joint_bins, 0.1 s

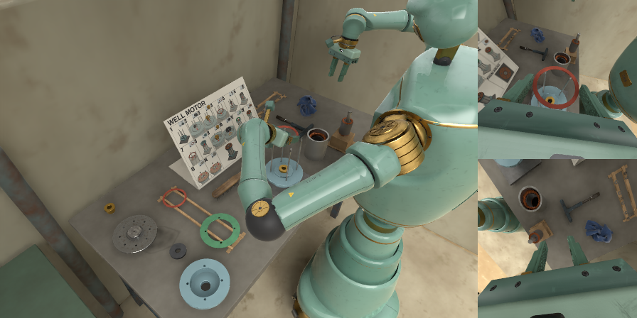R joints 91 72 -84 123 -117 102 -52, 386 -293 302, 6 16 -98, 95 -32 0, 40. L joints 55 59 -63 118 127 -58 143, 384 105 270, -2 -84 -55, -100 2 0, 90. Torso joints 409. Base. Camera 2 835 952, 44 -56 -70, -79 -61 -1

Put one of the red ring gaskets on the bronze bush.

128 128 128 128 128 128 128 93 128 126 127 128 126 128 130 202 128 128 128 128
